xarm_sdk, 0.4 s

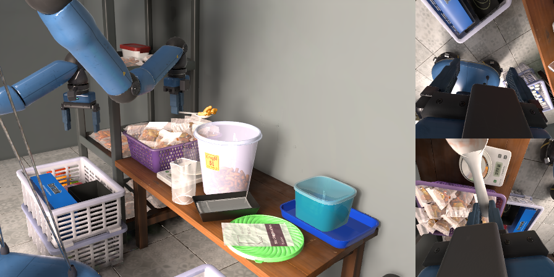R 611 -384 680, 0 -1 -100, -91 41 0, 18. L 453 -85 641, 0 0 -100, 0 -100 0, 94. Camera -823 -708 1082, 93 14 -33, 15 -99 2
right.set_servo_cartesian([610.5, -384.1, 679.8, -179.8, -0.5, -114.5])
right.set_gripper_position(161)
left.set_servo_cartesian([453.1, -85.0, 641.5, -180.0, 0.0, 0.0])
left.set_gripper_position(850)

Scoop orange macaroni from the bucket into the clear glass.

right.set_servo_cartesian([646.6, -328.0, 656.9, -179.2, 4.2, -109.8])
right.set_gripper_position(0)
left.set_servo_cartesian([453.1, -84.8, 641.5, -180.0, 0.0, 0.0])
